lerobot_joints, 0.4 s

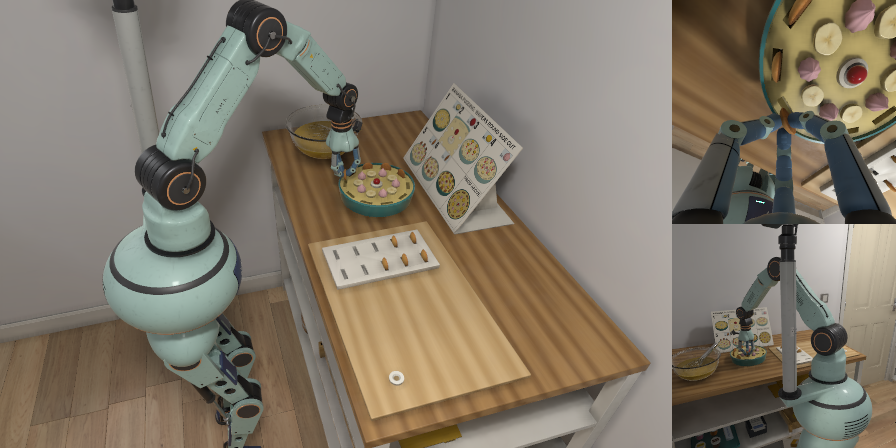R joints -27 35 100 -5 39 111, 465 233 90, 4 -1 -100, 18 -98 2, 8, tips 0 -11 146, 11 7 147, -10 6 146. Torso joints 320. Base. Camera 104 -980 921, 21 74 -63, 96 -27 0
{"j1.pos": -27.2, "j2.pos": 34.9, "j3.pos": 100.4, "j4.pos": -5.3, "j5.pos": 39.5, "j6.pos": 110.6, "grip.pos": 6, "thumb_x.pos": 0.0, "thumb_y.pos": -11.0, "thumb_z.pos": 146.0, "index_x.pos": 11.5, "index_y.pos": 6.7, "index_z.pos": 147.1, "middle_x.pos": -10.1, "middle_y.pos": 5.8, "middle_z.pos": 145.5, "t1.pos": 319.6, "forward.pos": 0.0, "left.pos": 0.0, "turn_left.pos": 0.0}

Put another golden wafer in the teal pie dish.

{"j1.pos": -27.1, "j2.pos": 36.0, "j3.pos": 100.4, "j4.pos": -5.5, "j5.pos": 38.3, "j6.pos": 110.7, "grip.pos": 0, "thumb_x.pos": 0.0, "thumb_y.pos": -6.6, "thumb_z.pos": 144.2, "index_x.pos": 4.0, "index_y.pos": 0.1, "index_z.pos": 142.9, "middle_x.pos": -7.0, "middle_y.pos": 7.5, "middle_z.pos": 144.6, "t1.pos": 319.6, "forward.pos": -0.1, "left.pos": -0.2, "turn_left.pos": 0.0}
